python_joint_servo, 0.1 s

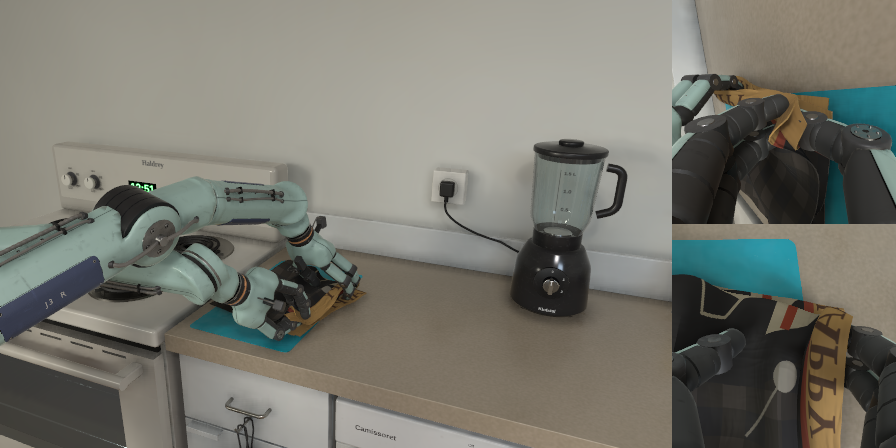R joints 7 66 -9 36 -32 48 84, 928 -421 28, 53 -17 -83, -19 -98 7, 74, tips 0 -48 176, 15 49 178, -15 48 178. L joints -36 94 42 36 85 -57 -86, 745 -420 38, 76 -28 -59, -59 7 -80, 0, tips 0 10 176, 15 -4 177, -15 -6 178. Torso joints 487. Camera -138 -862 569, 88 35 -32, 38 -93 1
right.servo_j([0.123, 1.152, -0.162, 0.633, -0.565, 0.844, 1.462])
right.gripper.move(0.074)
right.move_thumb(0.000, -0.048, 0.176)
right.move_index(0.015, 0.049, 0.178)
right.move_middle(-0.015, 0.048, 0.178)
left.servo_j([-0.635, 1.637, 0.731, 0.623, 1.490, -0.988, -1.504])
left.gripper.move(0.000)
left.move_thumb(0.000, 0.010, 0.176)
left.move_index(0.015, -0.004, 0.177)
left.move_middle(-0.015, -0.006, 0.178)
torso.move(0.487)

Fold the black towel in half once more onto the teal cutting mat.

right.servo_j([0.119, 1.170, -0.168, 0.616, -0.566, 0.854, 1.472])
right.gripper.move(0.082)
right.move_thumb(0.000, -0.052, 0.176)
right.move_index(0.015, 0.050, 0.178)
right.move_middle(-0.015, 0.051, 0.178)
left.servo_j([-0.637, 1.640, 0.733, 0.614, 1.493, -0.986, -1.512])
left.move_thumb(0.000, -0.013, 0.164)
left.move_index(0.015, 0.010, 0.169)
left.move_middle(-0.015, 0.014, 0.168)
